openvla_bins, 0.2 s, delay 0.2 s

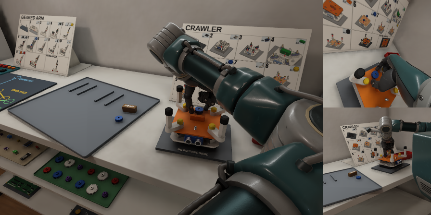R 110 3 560, 1 85 53, 95 -18 27, 18, tips 15 24 124, 16 71 125, 6 45 65, -10 43 57, -22 42 51. Camera 377, -1 -85 -53

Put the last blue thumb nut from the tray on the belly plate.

128 120 123 128 122 125 56 128 128 128 128 128 128 128 127 129 128 129 129 128 128 129
